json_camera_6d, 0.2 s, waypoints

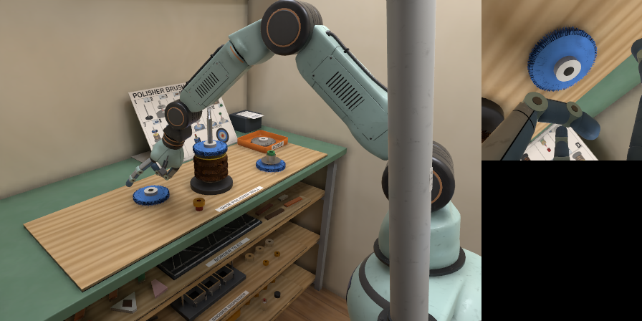R -245 62 1025, -39 73 55, -79 -58 21, 115, tips 0 28 101, 73 42 145, -73 42 146. Base. Camera 535, 0 -92 -40
{"arm": {"position": [-0.245, 0.062, 1.025], "rotation": [-0.472, 0.353, -0.808, -0.788, -0.579, 0.208], "gripper": 0.115, "thumb": [0.000, 0.028, 0.101], "index": [0.073, 0.042, 0.145], "middle": [-0.073, 0.042, 0.146]}, "base": [0.000, 0.000, 0.000]}

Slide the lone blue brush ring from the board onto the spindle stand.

{"arm": {"position": [-0.244, 0.070, 1.028], "rotation": [-0.473, 0.353, -0.808, -0.788, -0.579, 0.208], "gripper": 0.115, "thumb": [0.000, 0.027, 0.099], "index": [0.073, 0.042, 0.145], "middle": [-0.073, 0.042, 0.146]}, "base": [0.000, 0.000, 0.000]}
